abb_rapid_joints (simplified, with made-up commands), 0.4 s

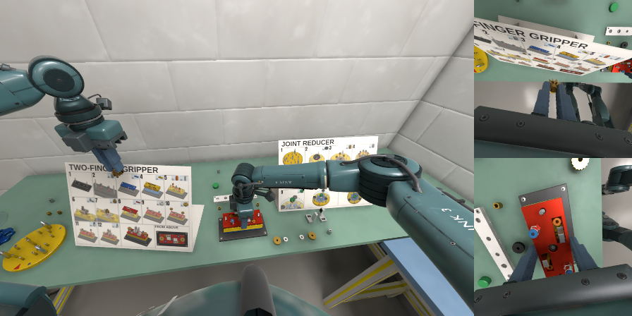R joints 81 9 -106 84 -98 72 -25, 436 16 72, 0 0 -100, -98 -21 0, 55. L joints 120 72 -105 111 103 -100 39, 393 349 329, 0 0 -100, -1 -100 0, 12. Torso joints 456. Base. Head 5 38. Camera 115 8 596, 78 7 -62, 9 -100 0
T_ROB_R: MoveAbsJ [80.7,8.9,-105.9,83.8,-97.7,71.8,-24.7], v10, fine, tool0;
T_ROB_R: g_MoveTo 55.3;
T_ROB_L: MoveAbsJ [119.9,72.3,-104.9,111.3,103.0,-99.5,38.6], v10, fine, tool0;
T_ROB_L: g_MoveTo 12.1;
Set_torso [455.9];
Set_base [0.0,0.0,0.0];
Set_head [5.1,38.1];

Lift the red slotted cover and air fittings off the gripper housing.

T_ROB_R: MoveAbsJ [83.3,9.7,-104.1,86.1,-95.8,74.2,-24.1], v80, fine, tool0;
T_ROB_R: g_MoveTo 45.3;
T_ROB_L: g_MoveTo 0.2;
Set_base [0.1,0.1,0.0];
